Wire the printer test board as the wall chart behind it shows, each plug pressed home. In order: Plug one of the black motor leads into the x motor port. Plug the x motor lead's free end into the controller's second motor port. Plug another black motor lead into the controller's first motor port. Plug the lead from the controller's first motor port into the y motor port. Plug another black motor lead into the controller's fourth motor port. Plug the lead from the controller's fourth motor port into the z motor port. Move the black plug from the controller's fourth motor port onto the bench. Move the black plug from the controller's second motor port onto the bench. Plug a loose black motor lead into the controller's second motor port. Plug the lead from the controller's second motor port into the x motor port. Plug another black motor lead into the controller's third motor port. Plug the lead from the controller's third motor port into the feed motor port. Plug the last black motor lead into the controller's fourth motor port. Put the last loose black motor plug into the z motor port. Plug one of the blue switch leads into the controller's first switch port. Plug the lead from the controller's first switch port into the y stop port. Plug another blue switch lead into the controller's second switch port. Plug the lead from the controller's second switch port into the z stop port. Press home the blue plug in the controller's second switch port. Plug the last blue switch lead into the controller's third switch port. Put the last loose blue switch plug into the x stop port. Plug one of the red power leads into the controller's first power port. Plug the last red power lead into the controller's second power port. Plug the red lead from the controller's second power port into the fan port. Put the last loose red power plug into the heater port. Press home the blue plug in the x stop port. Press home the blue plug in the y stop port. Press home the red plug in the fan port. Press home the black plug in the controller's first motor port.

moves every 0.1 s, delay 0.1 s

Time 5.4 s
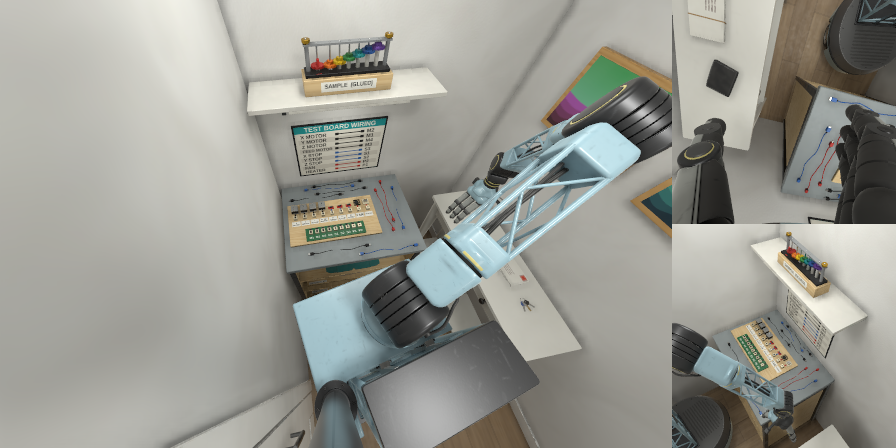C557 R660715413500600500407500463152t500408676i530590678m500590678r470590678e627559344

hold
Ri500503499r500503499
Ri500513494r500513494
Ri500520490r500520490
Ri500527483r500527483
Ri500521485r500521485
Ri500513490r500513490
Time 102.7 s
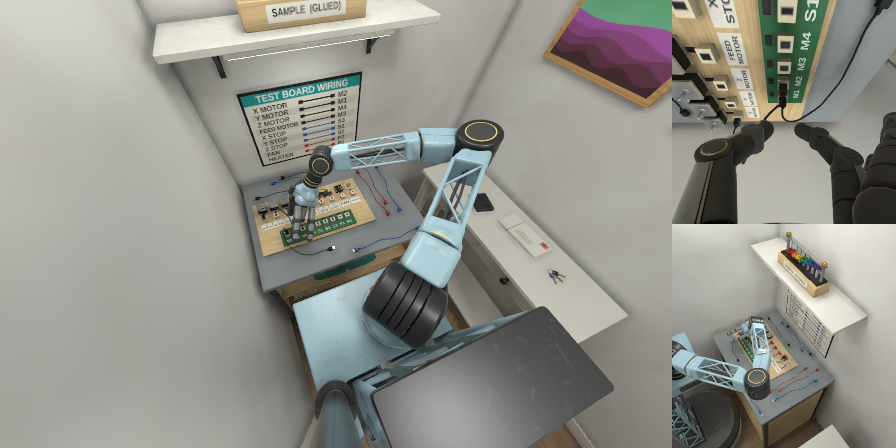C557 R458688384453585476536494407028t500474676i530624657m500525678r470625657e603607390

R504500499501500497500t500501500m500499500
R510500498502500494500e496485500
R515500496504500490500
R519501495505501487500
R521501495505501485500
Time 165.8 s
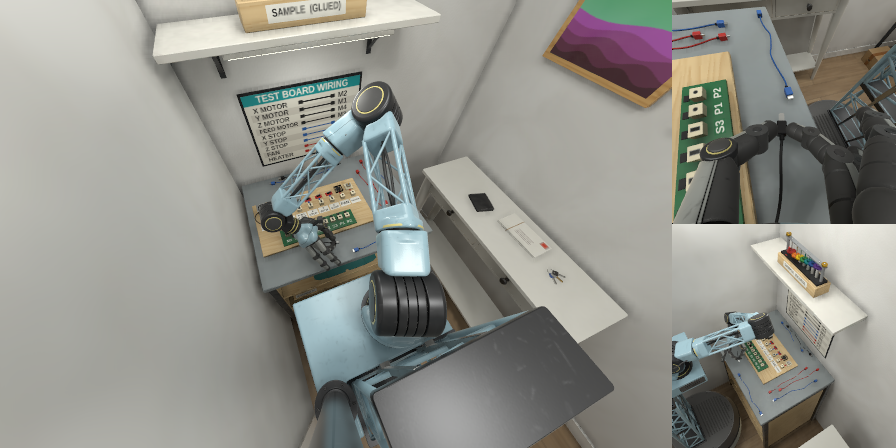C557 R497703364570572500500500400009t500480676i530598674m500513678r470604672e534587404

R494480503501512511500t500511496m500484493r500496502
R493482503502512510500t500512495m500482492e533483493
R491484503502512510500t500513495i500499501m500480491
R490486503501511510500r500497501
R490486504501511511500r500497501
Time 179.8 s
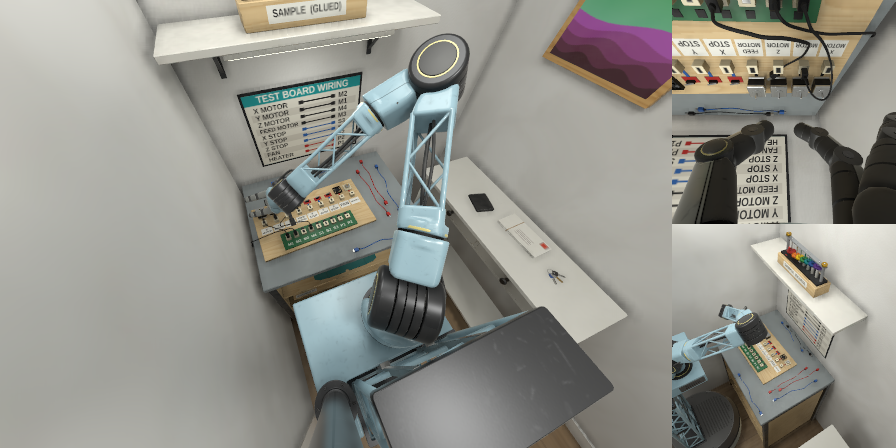C557 R447676397470577556409493460027t500474676i530625657m500524678r470625657e559560390

R512492503500485499500
R513493504500484499500
R512494504500484499500
R512496502500484499500e530490480
R512497502500485499500
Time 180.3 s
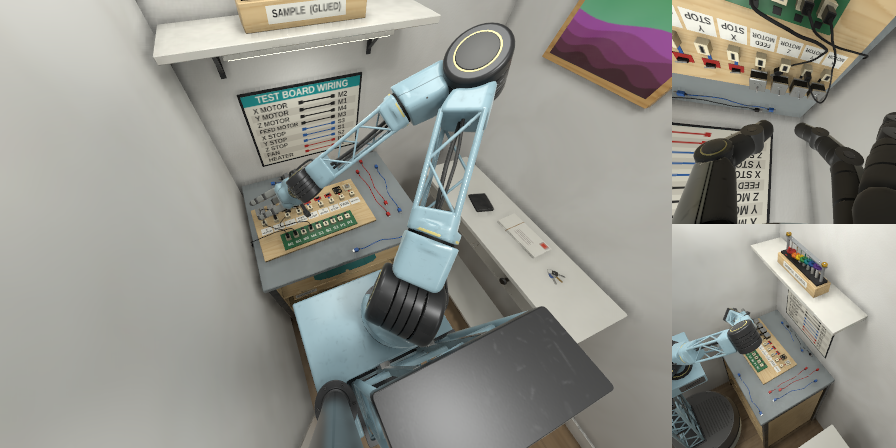C557 R452673399458577547422496437028t500473676i530625657m500525678r470625657e575553381

R512497502500485499500
R512498503500485499500
R513499503500484498500
R515501502499484498500
R515501502499485499500
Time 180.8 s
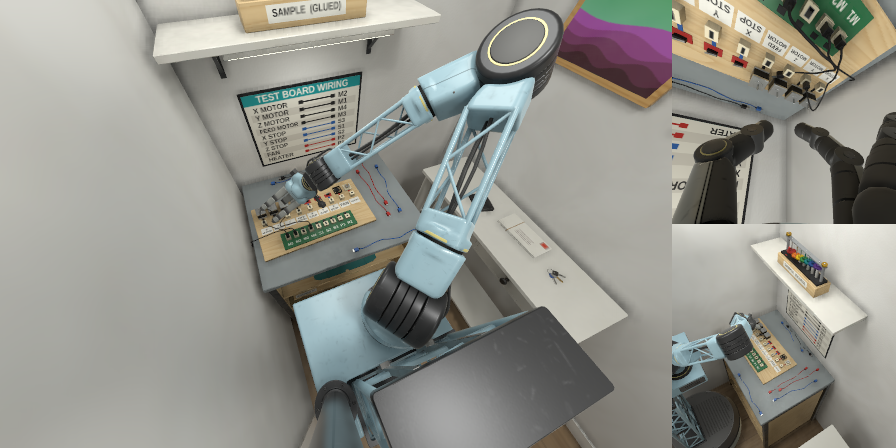C557 R458671399449578535442498418028t500473676i530625657m500525678r470625657e584545370

R516502502500485499500
R517503502500485499500
R517504500500485498500
R517504499500485498500
R517505499500485498500
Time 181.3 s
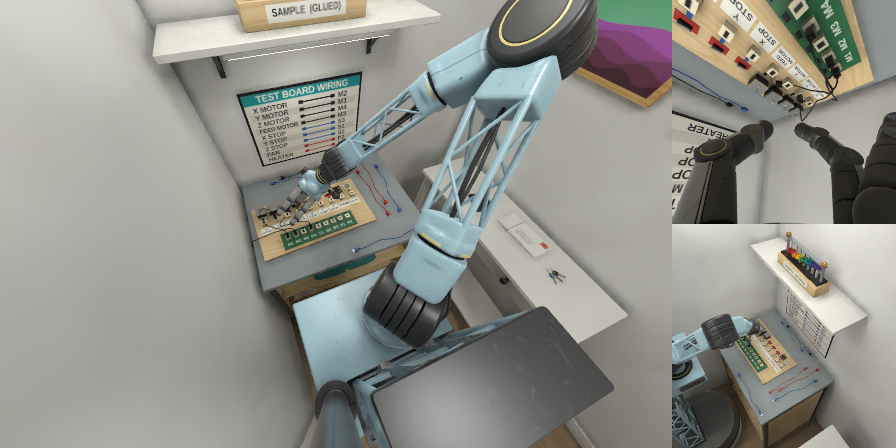C557 R467673400443580518469500405028t500473676i530625657m500525678r470625657e575528357

R518506498499485498500
R517506498500484498500
R516507498500484498500
R516508497500485498500
R515509496499485498500
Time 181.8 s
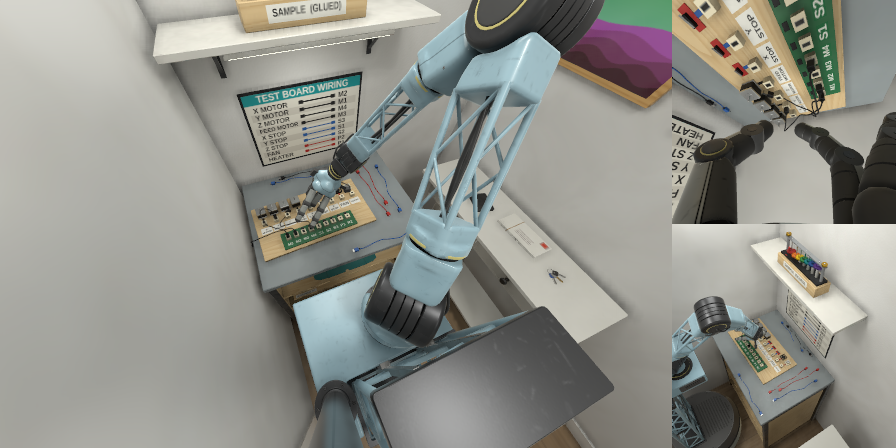C557 R475676398442581504494501400028t500473676i530625657m500525678r470625657e566523355

R513509495499485498500
R511510494500485498500
R510515491500485498500e486505511
R510521489500485498500e481507515
R508527490500485498500e477512521
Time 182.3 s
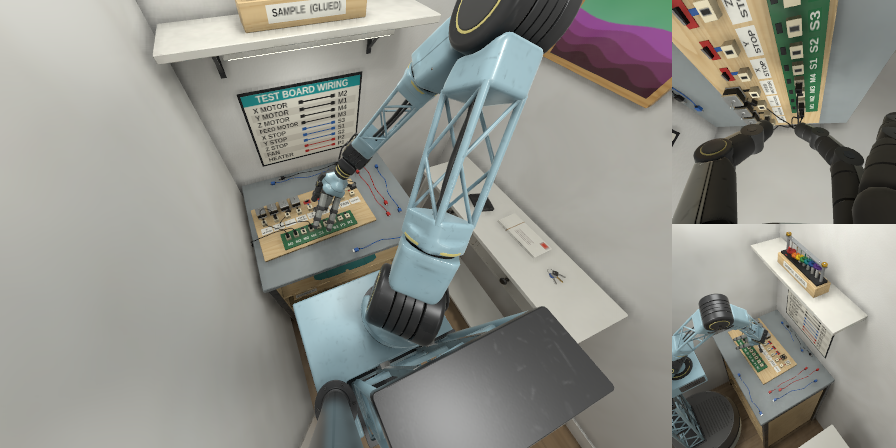C557 R482681395445583488521500402028t500473676i530625657m500525678r470625657e561525359

R506531492500485498500e476516524
R500531494500490498500
R492527494
R489520494
R491514495
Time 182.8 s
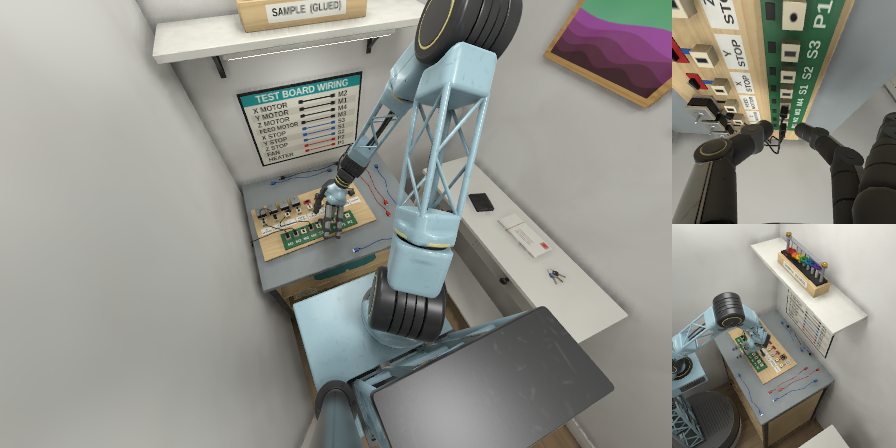C557 R484696390450584477541500409028t500473676i530625657m500525678r470625657e553533370

R494507497
hold
hold
hold
hold
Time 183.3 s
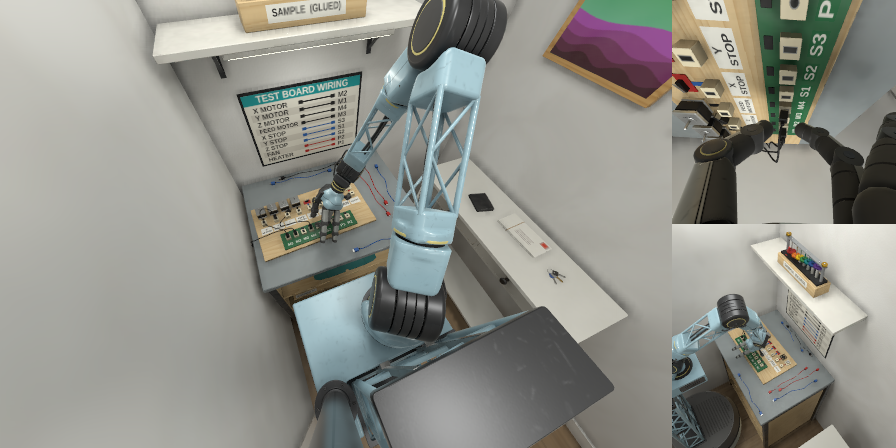C557 R481700389451584478540500408028t500473676i530625657m500525678r470625657e552536373

R496507498
R491514496500500501500
R489517496
R490516496
R493512496
R495508497
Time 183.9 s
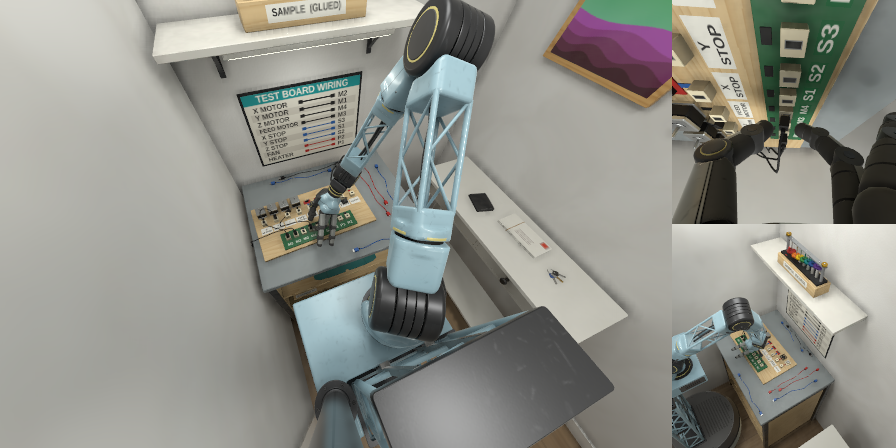C557 R477706388450584478540500408028t500473676i530625657m500525678r470625657e552542378

hold
R499501499
hold
Rt500504500m500495500
Rt500506500m500494500
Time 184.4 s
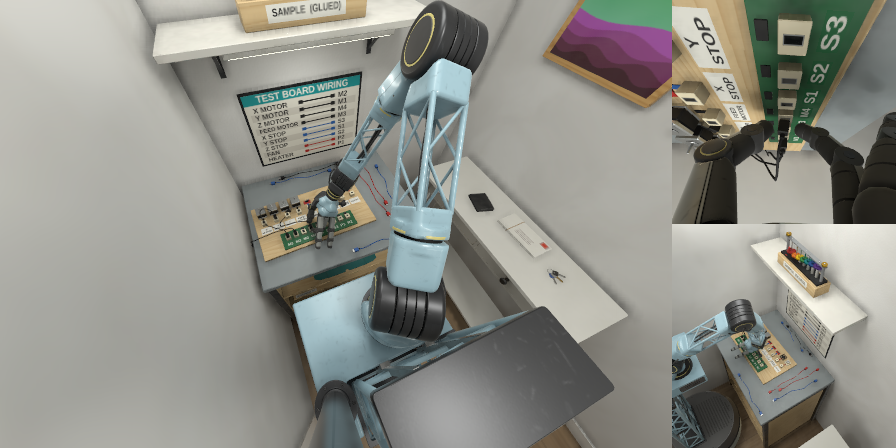C557 R476708387450584478540500408028t500473676i530625657m500525678r470625657e552544380

Rm500494500
Rt500506500m500494500
Rt500506500m500494500
Rt500506500m500494500
Rt500503499m500495498
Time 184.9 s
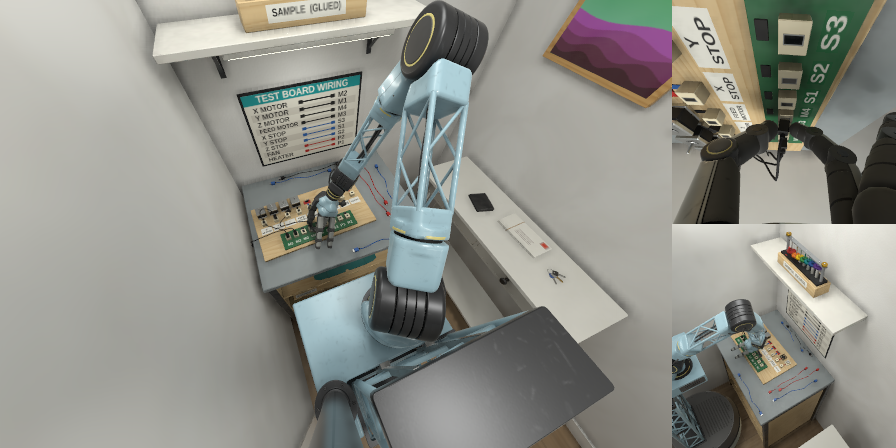C557 R476708387450584478540500408013t500480676i530625657m500517679r470625657e552544380

Rt500508497i500497503m500486494r500497503
Rt500513494i500493506m500478489r500493506
Rt500515493i500491508m500476488r500493506
Rt500516493i500492506m500475488r500492506
Rt500515494i500492506r500492506
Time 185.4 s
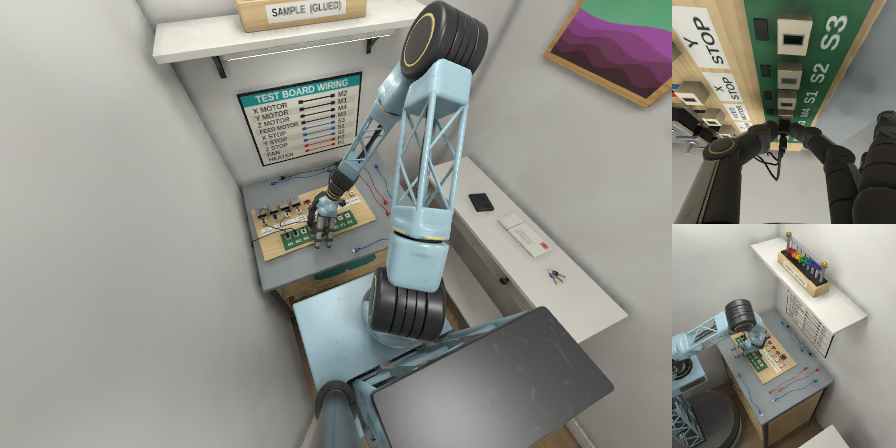C557 R476708387450584478540500408009t500483676i530619662m500515678r470619662e552544380

Ri500494505r500492506
Rr500492505
Ri500499500r500493505
Ri500498501r500494503
Ri500495503r500496502
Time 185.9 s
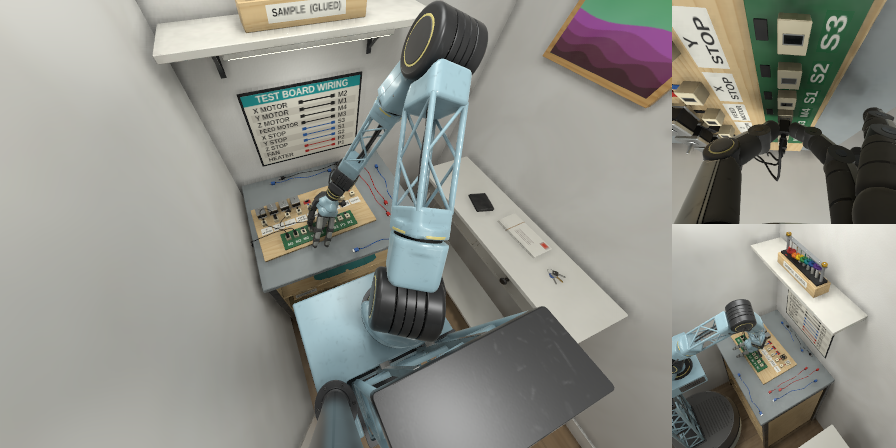C557 R476708387450584478540500408009t500483676i530608670m500515678r470607671e551544380

R500498500i500494503r500499501
R500496500r500496502
R500493500i500496502r500498501
R500489501i500495502r500501499
R501487501i500495502r500499500
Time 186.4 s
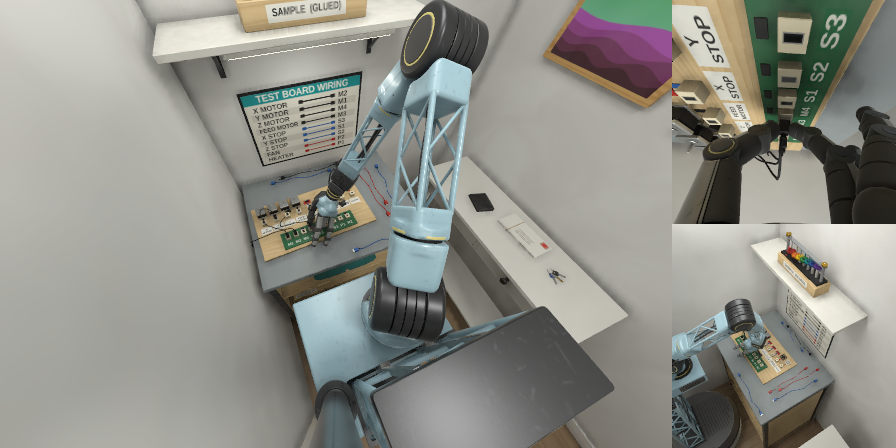C557 R475706387450584478540500408009t500483676i530601674m500515678r470601674e551542378

R500486500
R500481500501500498500i500497501r500497502
R501473500503501494500r500496502
R502468503504501490500
R502467506504501488500r500499500
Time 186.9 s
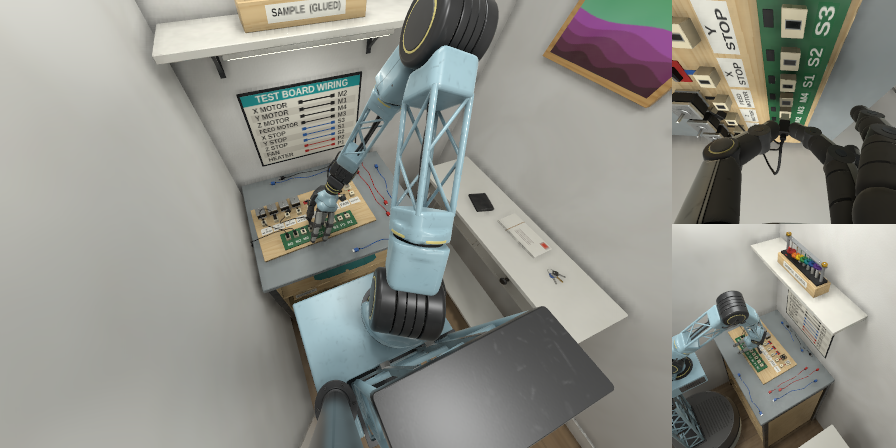C557 R476698387453586480540500408009t500483676i530595676m500515678r470599675e546533370

R502468510505501488500r500499500
R502470511505502488500e464472458
R500472509504501488500r500498501
R498475510504500487500e471483467
R497479510504500488500
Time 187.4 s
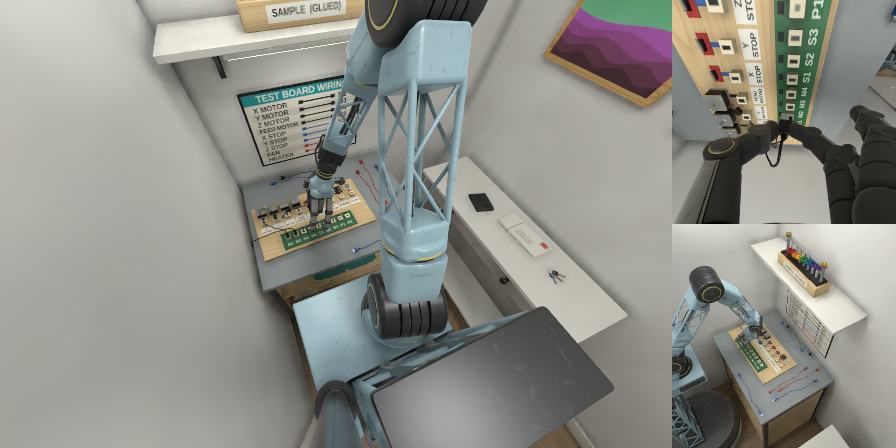C557 R477681392472595489537500407009t500483676i530595676m500515678r470596676e524515346

R498485508504500491500
R498489507503500493500e479495484
R498491506502500494500e476496484
R498490506502500494500e474497483
R499490505502500494500e474498483
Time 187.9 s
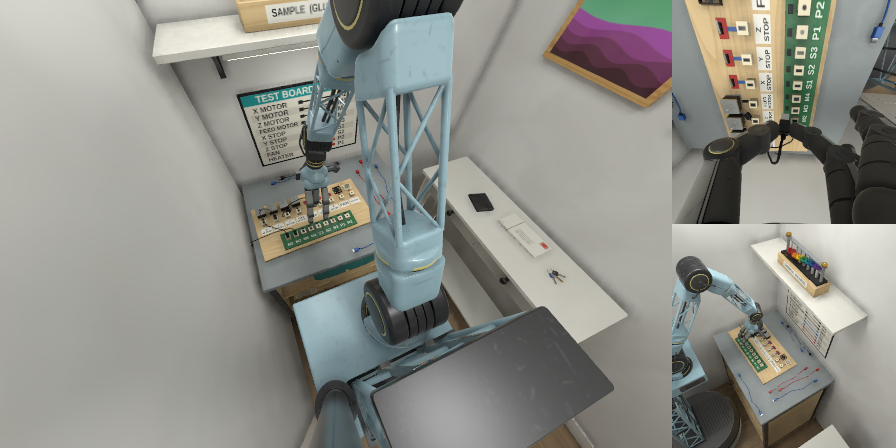C557 R476674396485599494537500407009t500483676i530595676m500515678r470595676e516512338

R499490506503500494500e475498483
R498491506503500494500e475499483
R498491505502500494500e475501483
R499490505502500494500e474502483
R499490506502500494500e474502482
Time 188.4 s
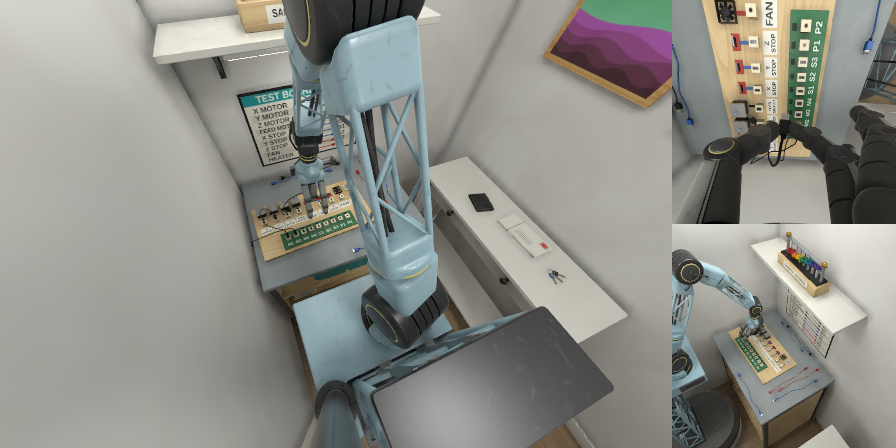C557 R476669399494600498537500407009t500483676i530595676m500515678r470595676e504512329

R498490505503500493500e474503482
R498491504503500493500e474504482
R498489505503500494500e474504482
R498488506502500493500e472506481
R498487506502500493500e470508480
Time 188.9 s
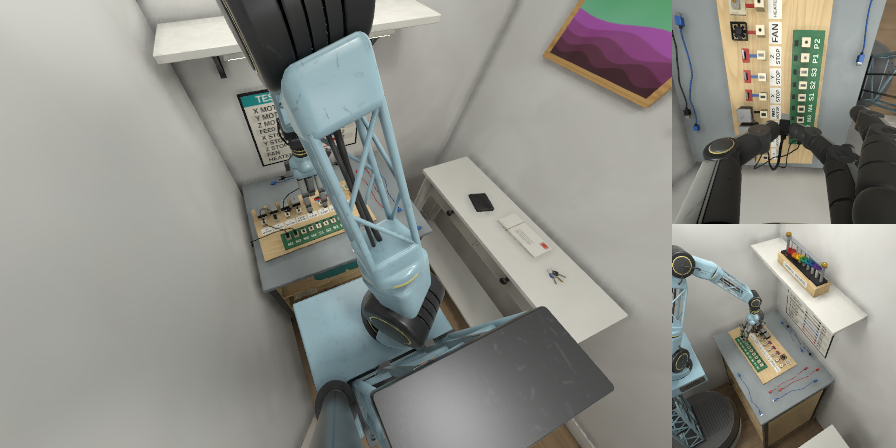C557 R476663402505600502537500407009t500483676i530595676m500515678r470595676e491513320

R498486505503500492500e470509478
R498484506504500492500e468510476
R498483506504500491500e465513475
R497481507504500490500e463516474
R497477507504500488500e460520471
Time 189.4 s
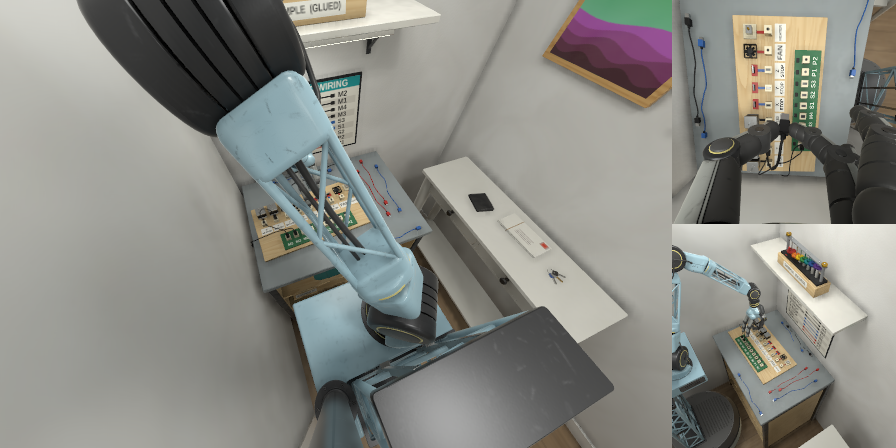C557 R475656405518598507537500407009t500483676i530595676m500515678r470595676e476517309

R497474507504500488500e459523470
R497477506504500489500e463524473
R497482505504500491500e470522479
R499487503503500493500
R499491502502500495500e485511491
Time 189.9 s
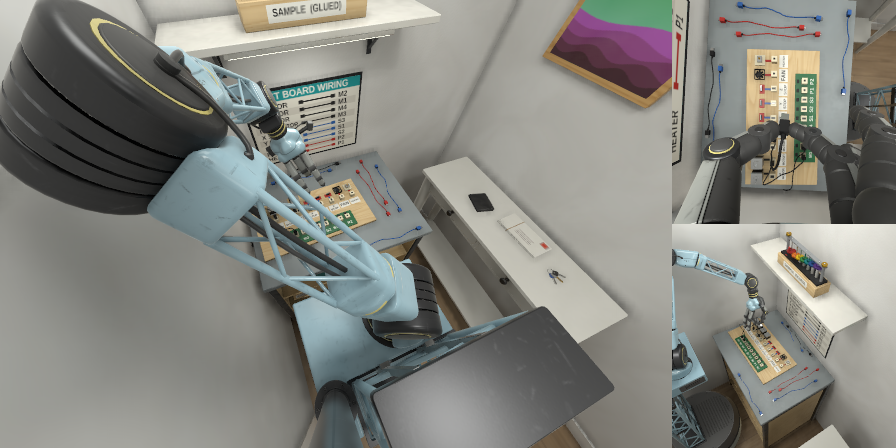C557 R474644408535593514537500407009t500483676i530594676m500515678r470595676e458527295

hold
hold
R501500500
hold
hold
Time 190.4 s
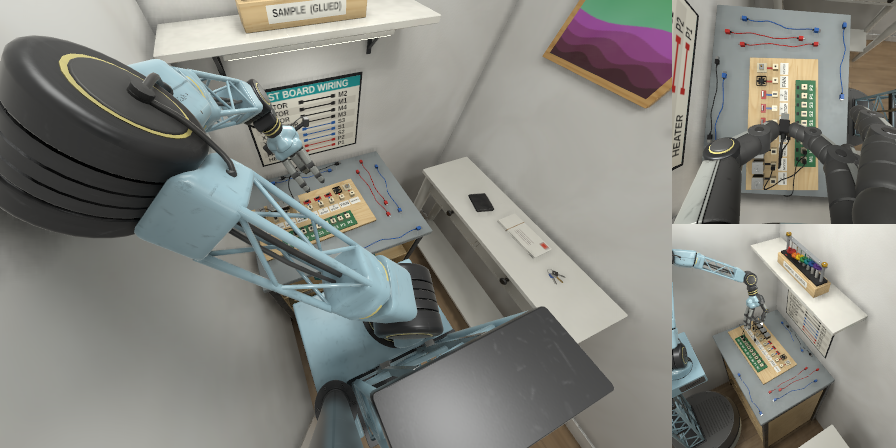C557 R473641409539591516537500407009t500483676i530594676m500515678r470595676e455530293

hold
hold
hold
hold
hold
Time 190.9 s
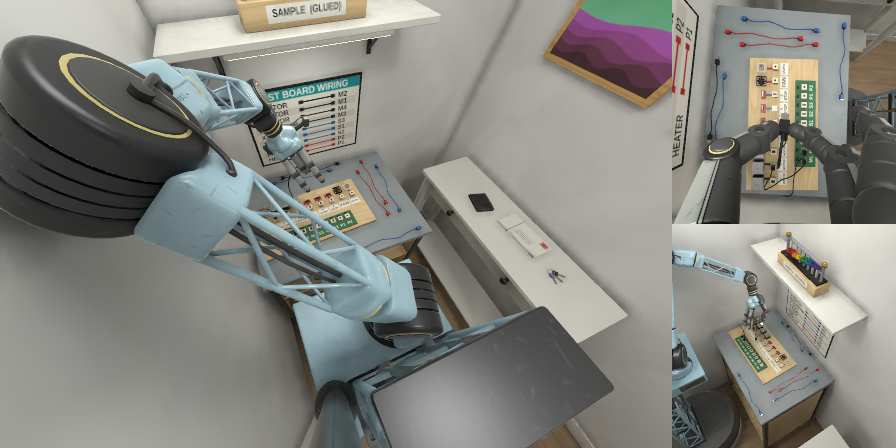C557 R473641409539591516537500407009t500483676i530594676m500515678r470595676e455530293

hold
hold
hold
hold
hold
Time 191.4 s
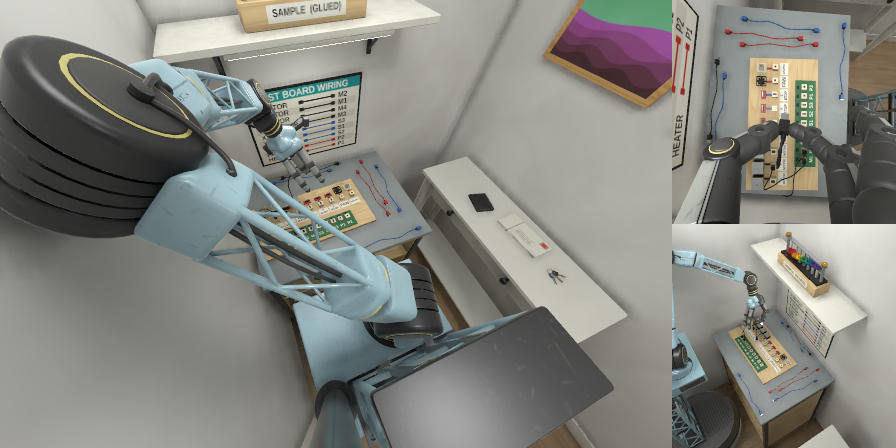C557 R473641409539591516537500407009t500483676i530594676m500515678r470595676e455530293

hold
hold
hold
hold
hold
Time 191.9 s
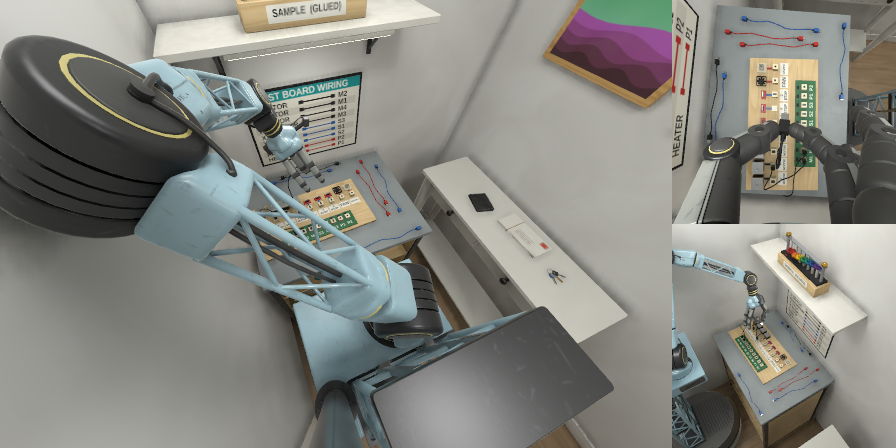C557 R473641409539591516537500407009t500483676i530594676m500515678r470595676e455530293

hold
hold
hold
hold
hold
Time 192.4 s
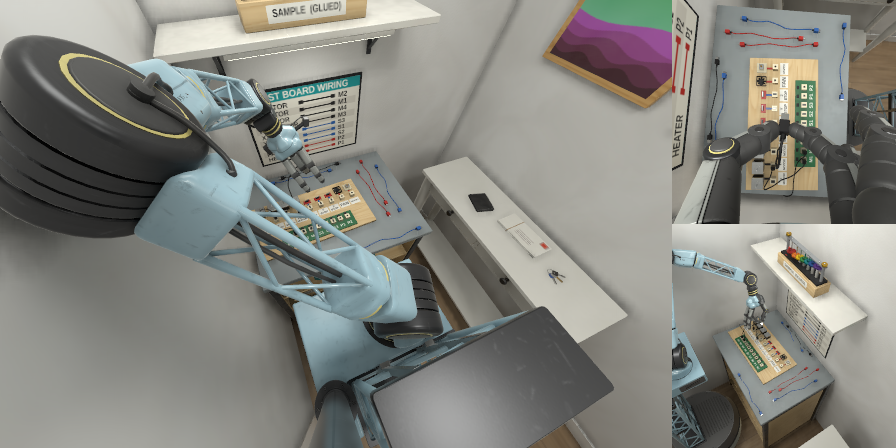C557 R473641409539591516537500407009t500483676i530594676m500515678r470595676e455530293

hold
hold
hold
hold
hold
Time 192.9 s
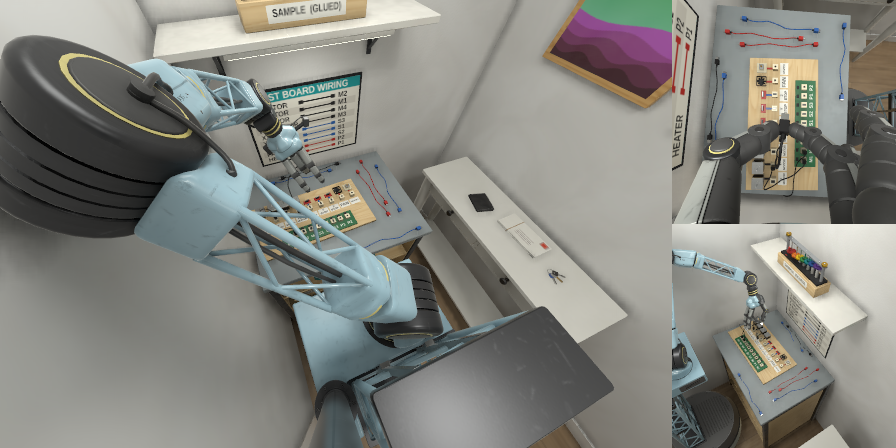C557 R473641409539591516537500407009t500483676i530594676m500515678r470595676e455530293

hold
hold
hold
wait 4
R503499503501500501500e498502499
R507498507504500502500e498503497
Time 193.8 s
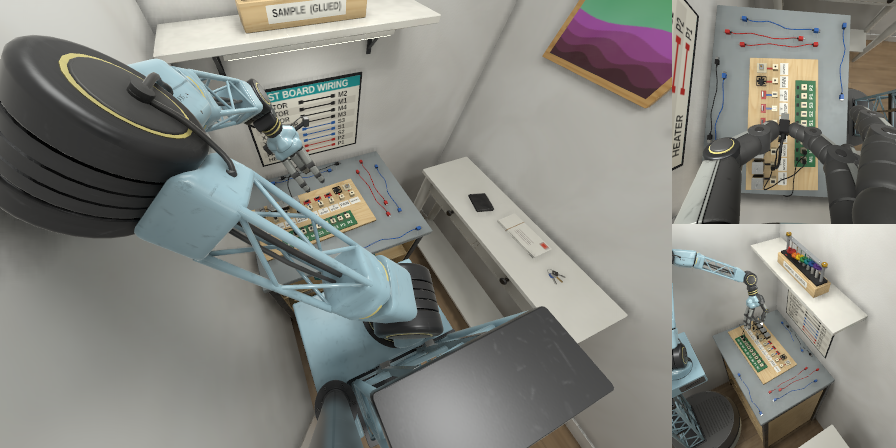C557 R474641409539591516537500407009t500483676i530594676m500515678r470595676e454531293

R511497512507500504500e498502494
R513495515509500506500e498502494
R513495517509500507500e497502495
R512496517510500507500e498502496
R512497518510500506500e499501498
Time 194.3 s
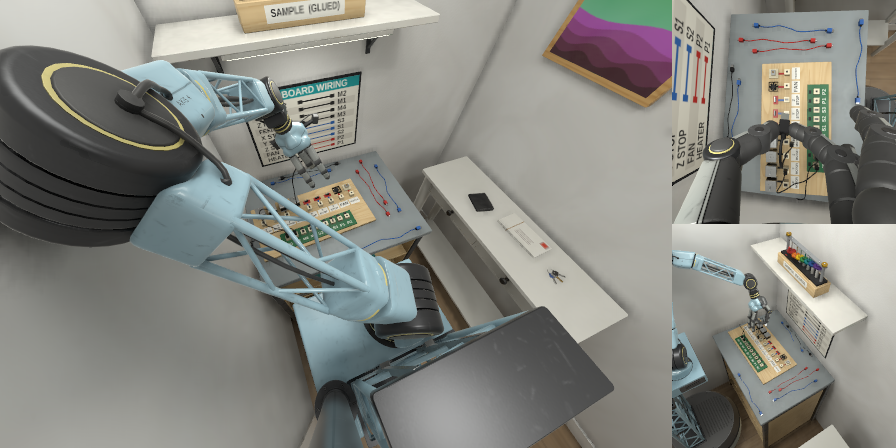C557 R478640415531592526536513408009t500483676i530594676m500515678r470595676e452531291

R512497518510500506500e500499499
R512496518510500506500e503497500
R512496518511500506500
R512495518511500507500
R515494518510500508500
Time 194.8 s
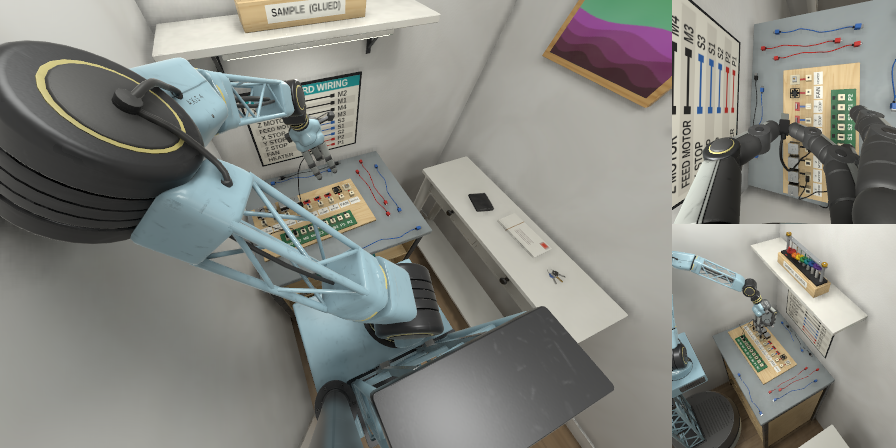C557 R486637425521589541533533412009t500483676i530594676m500515678r470595676e456530291

R516494519510499508500
R513494518510499507500
R513494516510500507500
R514494516510500507500
R513496515509500506500
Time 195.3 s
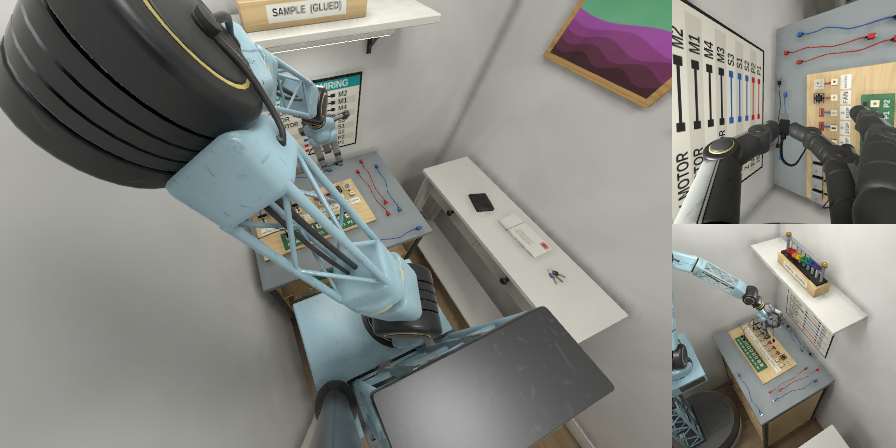C557 R492634435509582556528552419009t500483676i530594676m500515678r470595676e472518297

R510497513508500505500
R507498509506500504500
R505498506504500503500
R503499503
hold
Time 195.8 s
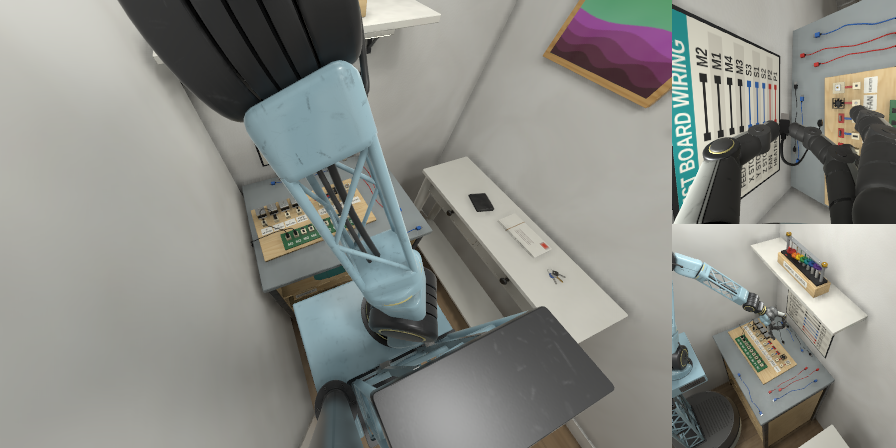C557 R497633441503575566524563426009t500483676i530594676m500515678r470595676e490509304

hold
hold
hold
hold
hold
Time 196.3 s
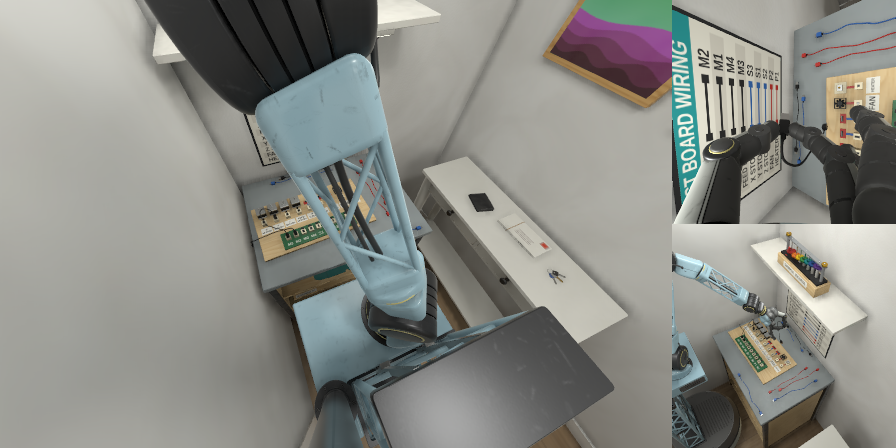C557 R497633441503575566523564427009t500483676i530594676m500515678r470595676e491509305

hold
hold
hold
hold
hold
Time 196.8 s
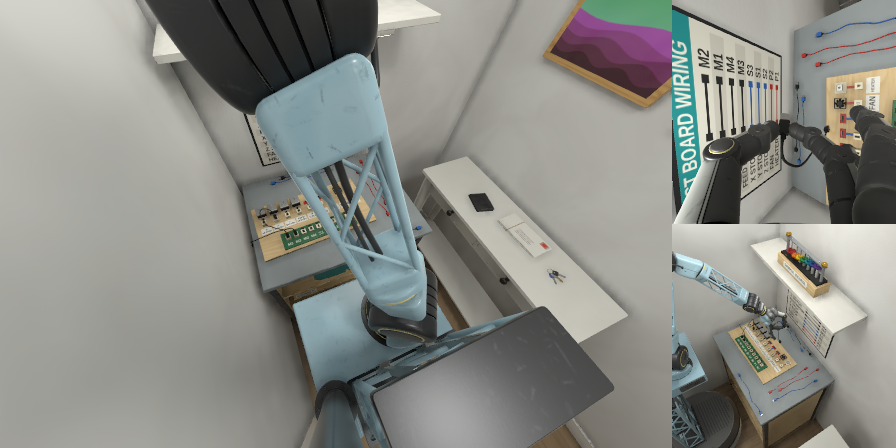C557 R497633441503575566523564427009t500483676i530594676m500515678r470595676e492509305

hold
hold
hold
hold
hold
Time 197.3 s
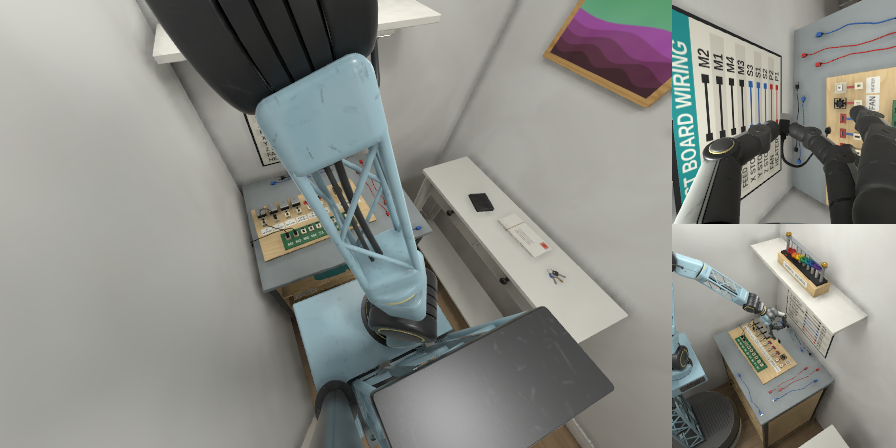C557 R497633441503575566523564427009t500483676i530594676m500515678r470595676e492509305

hold
hold
hold
hold
hold
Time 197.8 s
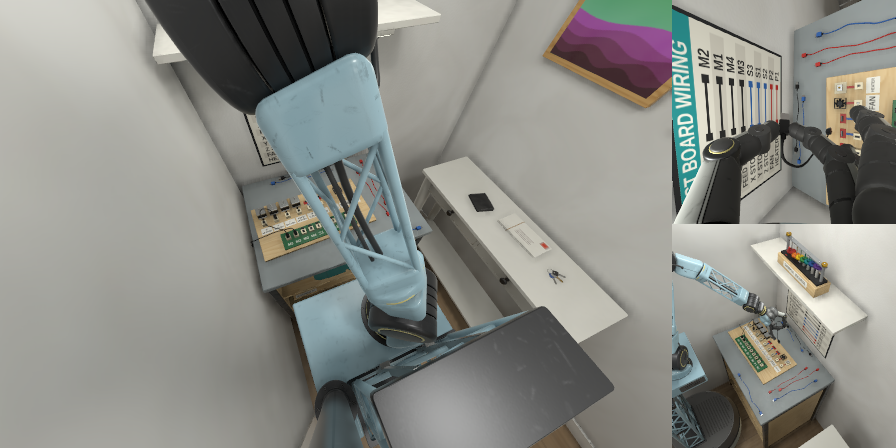C557 R497633441503575566523564427009t500483676i530594676m500515678r470595676e492509305

hold
hold
hold
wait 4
R501499500502501500500
R502499501503501499500
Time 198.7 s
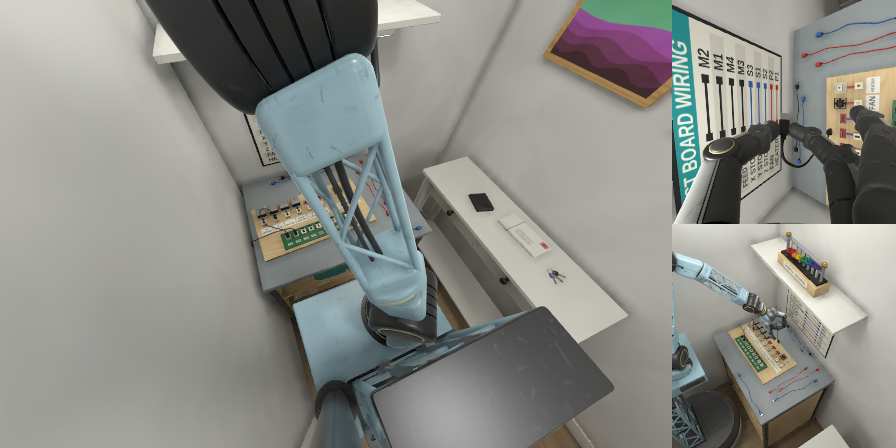C557 R497633441503574567523564427009t500483676i530594676m500515678r470595676e492509305

R503499500505501498500
R504498500507502497500
R505498500508503497500
R505497500508503497500
R505498500508503496500
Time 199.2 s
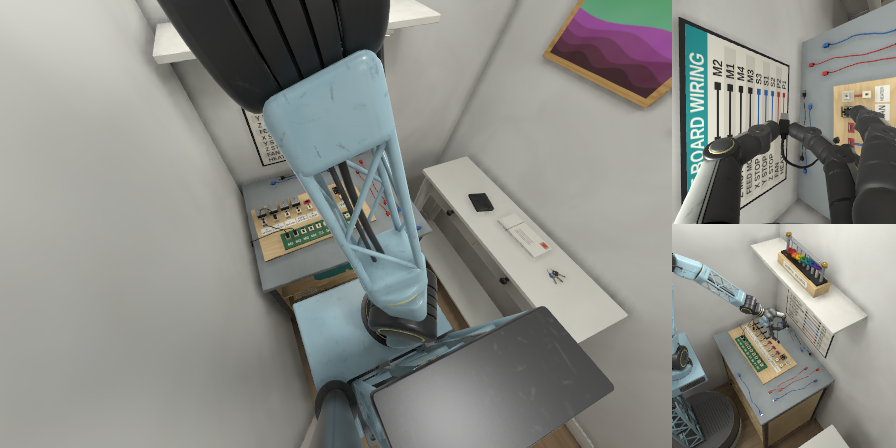C557 R499631442509566575524571434009t500483676i530594676m500515678r470595676e493508304

R507499499507503496500
R506499500507504496500
R507498500506505496500
R508499499506505496500
R509499499506505496500
